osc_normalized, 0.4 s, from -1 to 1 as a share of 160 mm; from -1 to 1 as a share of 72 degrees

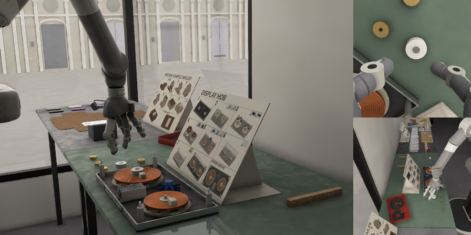R 502 100 933, 0 0 -100, 79 61 0, 51, tips 0 -38 176, 30 119 162, 0 36 178, -30 124 157. Base. Camera -4 -1200 1292, 49 85 -19, 86 -50 -4

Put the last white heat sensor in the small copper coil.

[0.003, 0.031, -0.085, -0.001, 0.001, 0.015, 0.32, 0.000, 0.000, 0.000, 0.000, -0.014, 0.011, 0.000, 0.000, 0.000, 0.000, 0.000, 0.000, 0.000, 0.000, 0.000]
